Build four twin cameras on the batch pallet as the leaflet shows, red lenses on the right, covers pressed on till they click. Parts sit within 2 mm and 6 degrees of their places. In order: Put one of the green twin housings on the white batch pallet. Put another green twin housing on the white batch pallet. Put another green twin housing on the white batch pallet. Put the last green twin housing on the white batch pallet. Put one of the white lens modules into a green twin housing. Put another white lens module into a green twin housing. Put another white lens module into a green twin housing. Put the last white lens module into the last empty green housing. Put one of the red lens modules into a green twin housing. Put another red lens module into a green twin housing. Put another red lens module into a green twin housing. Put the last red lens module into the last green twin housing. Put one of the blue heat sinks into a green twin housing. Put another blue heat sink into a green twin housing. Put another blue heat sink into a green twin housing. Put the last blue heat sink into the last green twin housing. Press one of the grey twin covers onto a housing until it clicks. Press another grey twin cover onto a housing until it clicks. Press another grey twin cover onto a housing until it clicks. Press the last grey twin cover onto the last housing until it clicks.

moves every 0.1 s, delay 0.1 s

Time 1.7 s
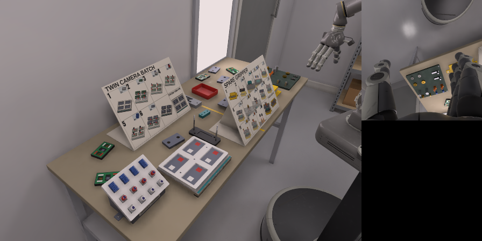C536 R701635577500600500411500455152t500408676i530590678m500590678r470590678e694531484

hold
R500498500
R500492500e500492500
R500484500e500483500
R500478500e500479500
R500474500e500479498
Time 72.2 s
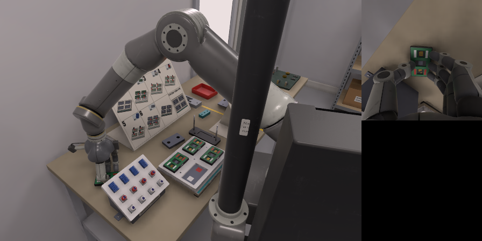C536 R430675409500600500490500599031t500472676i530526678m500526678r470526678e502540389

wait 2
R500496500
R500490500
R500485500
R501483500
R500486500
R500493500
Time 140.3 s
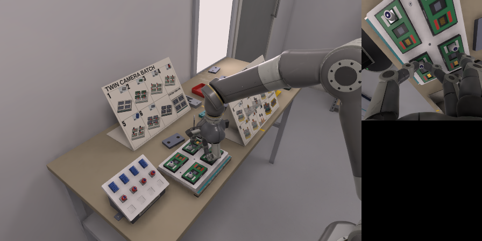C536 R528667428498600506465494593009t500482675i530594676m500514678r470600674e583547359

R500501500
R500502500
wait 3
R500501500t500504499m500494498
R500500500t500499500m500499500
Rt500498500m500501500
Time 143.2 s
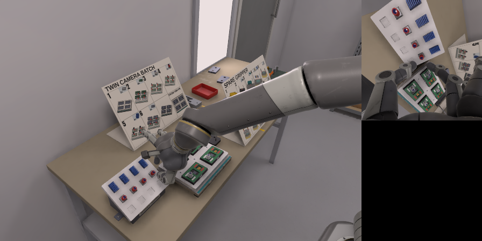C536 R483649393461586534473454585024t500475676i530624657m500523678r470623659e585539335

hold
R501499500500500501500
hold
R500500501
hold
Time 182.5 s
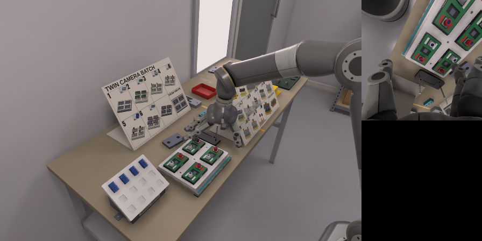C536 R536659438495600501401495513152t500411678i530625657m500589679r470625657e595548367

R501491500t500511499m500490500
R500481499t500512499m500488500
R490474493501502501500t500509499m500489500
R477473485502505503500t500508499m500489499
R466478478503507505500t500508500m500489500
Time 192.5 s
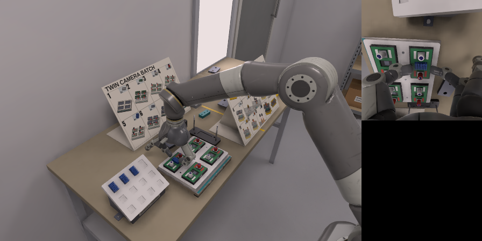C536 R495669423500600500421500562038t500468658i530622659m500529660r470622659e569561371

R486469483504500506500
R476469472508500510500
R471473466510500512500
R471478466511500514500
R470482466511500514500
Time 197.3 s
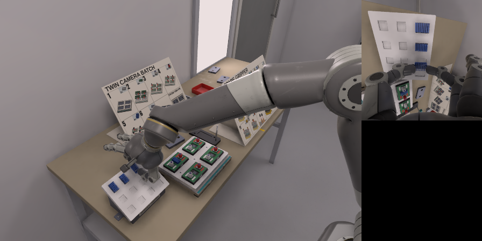C536 R463651394461587530432450553022t500474658i530610668m500519660r470616664e573546344

R507492501499500499500
R516486504
R527490517497500497500
R534499530495500494500
R536506540493500492500
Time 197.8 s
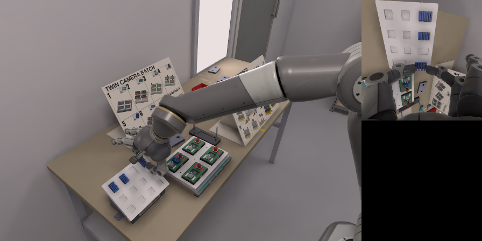C536 R471647399464589528430454555022t500474658i530610668m500519660r470616664e578544344

R536509542493500491500
R536510542492500490500
R536511542491501489500
R535511542492501489500
R535511541492500489500
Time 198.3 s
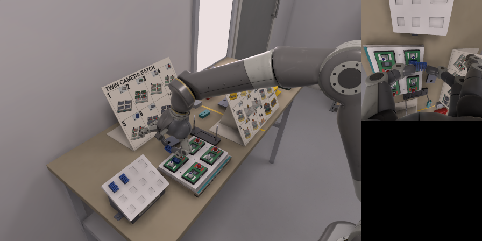C536 R491652421481597515424476560022t500474658i530610668m500519660r470616664e580547357

R535511541492500490500e497519533
R534513541493501491500e497521533
R532517539494500492500
R528521533495500493500
R518524521
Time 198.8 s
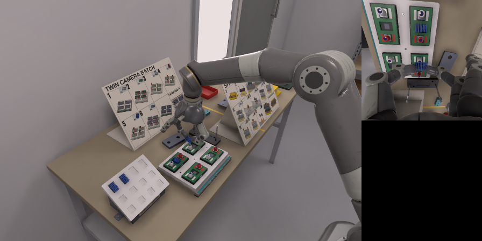C536 R510660443497600501421497562022t500474658i530610668m500519660r470616664e578558374

R508523509
R502514501
hold
hold
hold
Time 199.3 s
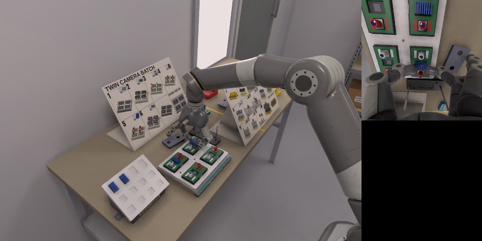C536 R513668447500600500422500562022t500474658i530610668m500519660r470616664e577563380

R500500500500500499500
hold
hold
R500502500
R500505500
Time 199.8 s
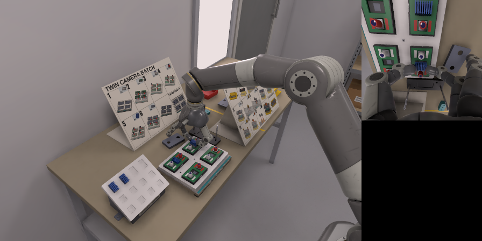C536 R513668447500600500422500562022t500474658i530610668m500519660r470616664e577563380

R500506500
R500505500
R500504500
R500504500
hold
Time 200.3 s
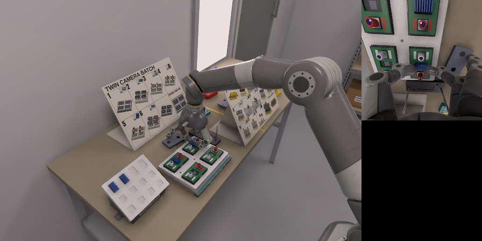C536 R513670447500600500421500562022t500474658i530610668m500519660r470616664e576564380

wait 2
Rt500501499m500498499
R500499500t500499500m500499500
Rt500498500m500502500
Rt500497500m500503500
Rt500494500i500503498m500509500r500502498
Rt500495500i500509494m500509500r500505496
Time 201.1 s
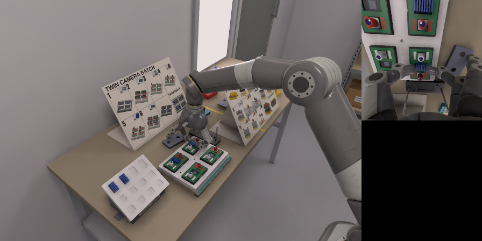C536 R513671447500600500421500562024t500473658i530610668m500520660r470616664e576564380

Rt500497500i500511492r500506495
Ri500510492r500508493
hold
R500496500i500505496
R500487500r500504496
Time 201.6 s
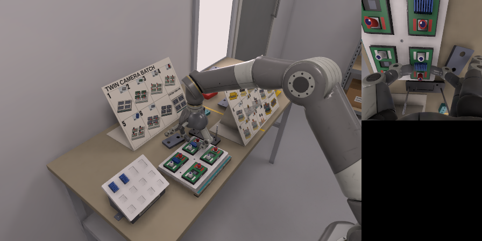C536 R513671447500600500422500562037t500468658i530620661m500529660r470621660e576564380

R497477496500500501500
R489470487501500502500
R481468477503500504500r500503497
R474475468504500505500
R471482463505500506500
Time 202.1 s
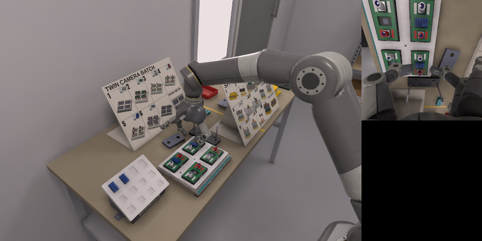C536 R509658442497600502422496562038t500468658i530625657m500529660r470621660e578558374

R469487461505500507500r500503497
R469489461506499507500
R469490461506499508500
R468490461506500509500r500503497
R469490460507500509500
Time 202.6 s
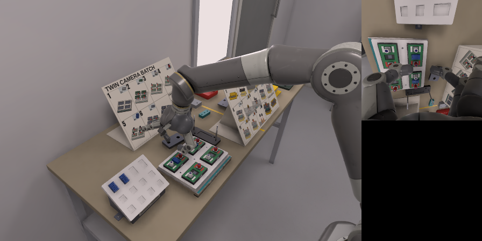C536 R492651421484598513423479560038t500468658i530625657m500529660r470619662e579549359

R469491460507500508500r500503497
R468491460506500508500r500507494
R468491461506499508500
R468491462506499507500
R467494463505500507500
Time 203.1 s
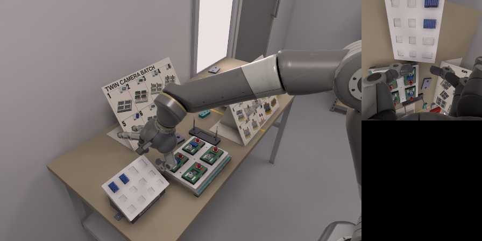C536 R474645399469592524428460557038t500468658i530625657m500529660r470621660e579544346

R467500467504500506500
R470507474503500504500
R478514489
R487516501
R495509505
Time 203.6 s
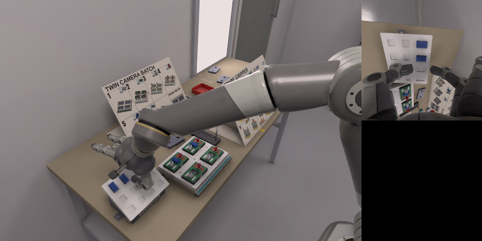C536 R458647384462587530431451554038t500468658i530625657m500529660r470625657e572546340

R500502501500499501500
R501500499
hold
hold
hold
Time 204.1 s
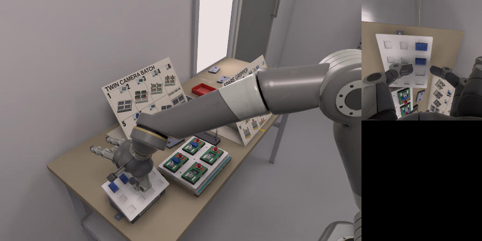C536 R456650385461587530431450553038t500468658i530625657m500529660r470625657e570547341

R498506503
R495511505
R494512504e492506507
R496509503e494505506
R498507503e495504503
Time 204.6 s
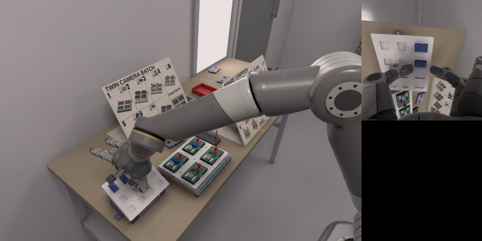C536 R455653386461587530431451553038t500468658i530625657m500529660r470625657e567549343

R497505501e496503502
R498502500
hold
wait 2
Rt500505500m500495500
hold
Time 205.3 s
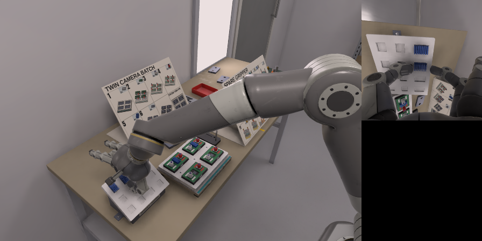C536 R454656387461587530431450553038t500468658i530625657m500529660r470625657e566550344

Rt500505500m500495500
Rt500504500m500495500
Rm500495500
Rt500503500m500495500
Rt500498500m500495500
